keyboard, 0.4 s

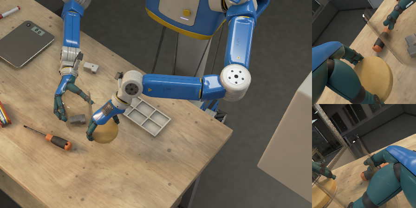R -204 1322 894, 61 29 -74, -77 0 -63, 96, tips 15 -12 123, 21 105 125, 5 98 125. L -102 1312 815, 0 100 0, 82 0 57, 94, tips 15 6 124, 22 -104 125, 4 -101 125. Camera 2305, 5 82 58, 100 -6 0

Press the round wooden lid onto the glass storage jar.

R> x12 L> a2 r63 w3 x15
